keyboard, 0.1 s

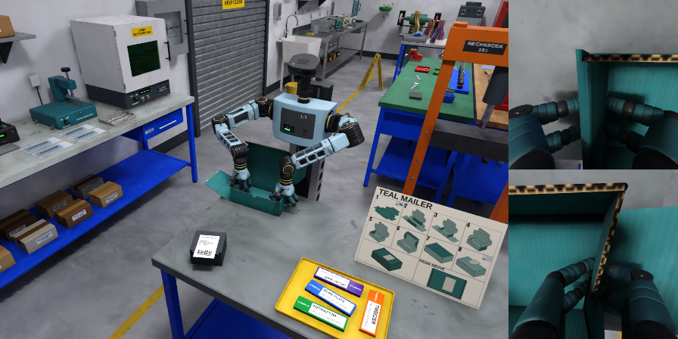R -43 933 1354, 5 100 -4, -89 6 44, 0, tips 19 -4 130, 19 10 127, -19 5 125, -19 -9 129. L 158 936 1239, 0 100 0, -89 0 45, 17, tips 19 19 108, 19 -14 105, -19 -14 105, -19 20 109. Base. Camera 950, 1 51 86, 100 -2 0

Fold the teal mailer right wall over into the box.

L> x17
